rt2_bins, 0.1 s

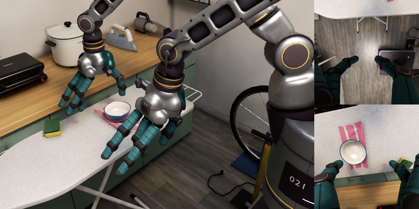R 366 -830 1006, 0 -1 -100, 99 -15 0, 174, tips 0 -104 232, 37 165 206, 0 99 235, -37 164 206. L 466 -397 1065, 10 -16 -98, -99 2 -10, 59, tips 0 45 232, 37 -164 206, 0 -42 235, -37 -165 206. Camera 963 127 1709, -58 -59 -56, -70 71 -2

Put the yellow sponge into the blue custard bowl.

0 139 122 129 127 128 122 53 128 130 128 128 128 128 128 126 128 128 128 128 128 128 128 128 128 128 180 128 128 128 128 128 128 128 128 128 128 128 128
